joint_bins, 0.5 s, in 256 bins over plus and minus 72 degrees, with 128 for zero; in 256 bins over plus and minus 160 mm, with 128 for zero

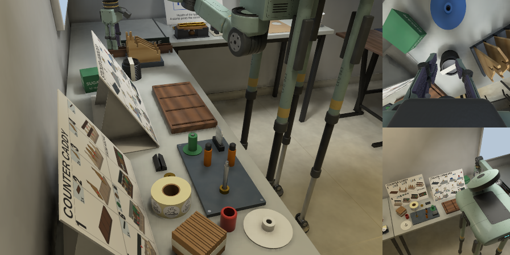R joints 77 104 -81 82 -77 101 -140, 691 -315 158, -1 1 -100, -54 -84 -1, 42. Torso joints 580. Base. Camera 748 1069 612, -23 -80 -55, -96 27 2

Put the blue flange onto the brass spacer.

101 123 117 72 118 125 108 89 128 128 128 128
